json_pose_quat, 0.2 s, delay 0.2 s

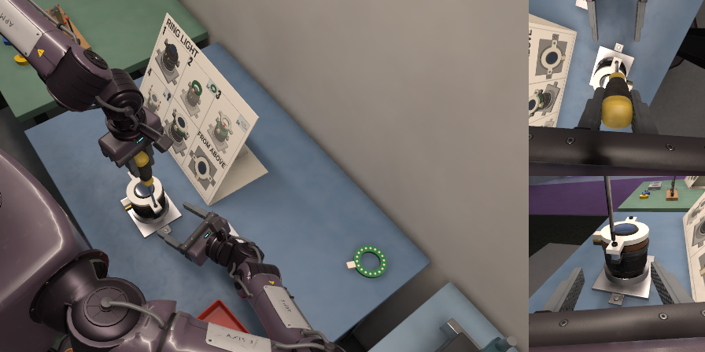R 329 -37 973, -8 97 -22, 100 8 0, 80. L 323 21 1157, 0 0 -100, -100 0 0, 28. Base. Camera 73 -474 1937, 43 32 -85, 64 -77 4
{"right": {"position": [0.329, -0.037, 0.973], "rotation": [0.461, -0.529, -0.573, -0.424], "gripper": 0.080}, "left": {"position": [0.323, 0.021, 1.157], "rotation": [0.001, 0.708, -0.706, -0.001], "gripper": 0.028}, "base": [0.000, 0.000, 0.000]}

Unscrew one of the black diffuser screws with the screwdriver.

{"left": {"position": [0.322, 0.022, 1.157], "rotation": [0.000, 0.346, -0.938, 0.002], "gripper": 0.000}}
